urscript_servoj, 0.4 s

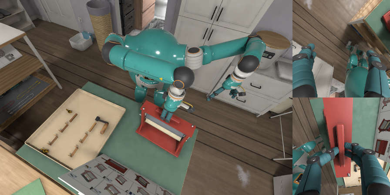R joints 140 17 -82 60 117 -96 92, 457 140 236, 3 -2 -100, 94 -33 3, 10, tips 0 -13 144, 12 14 146, -12 14 146. L joints 114 137 -73 136 -62 98 -38, 240 420 182, 0 0 -100, 42 -91 0, 126, tips 0 75 145, 12 -74 147, -12 -74 147. Torso joints 425. Base. Camera 777 82 782, -58 -9 -81, -21 98 5
servoj([2.4482, 0.3039, -1.4370, 1.0417, 2.0420, -1.6736, 1.6140]) # right
rq_move(235) # right
set_thumb([0.000, -0.013, 0.144]) # right
set_index([0.012, 0.014, 0.146]) # right
set_middle([-0.012, 0.014, 0.146]) # right
servoj([1.9810, 2.3906, -1.2772, 2.3733, -1.0756, 1.7112, -0.6667]) # left
rq_move(0) # left
set_thumb([0.000, 0.075, 0.145]) # left
set_index([0.012, -0.074, 0.147]) # left
set_middle([-0.012, -0.074, 0.147]) # left
set_torso([0.425])
set_base([0.000, 0.000, 0.0000])

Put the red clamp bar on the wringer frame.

servoj([2.4473, 0.3037, -1.4364, 1.0431, 2.0410, -1.6715, 1.6154]) # right
rq_move(228) # right
set_thumb([0.000, -0.016, 0.144]) # right
set_index([0.012, 0.016, 0.146]) # right
set_middle([-0.012, 0.016, 0.146]) # right
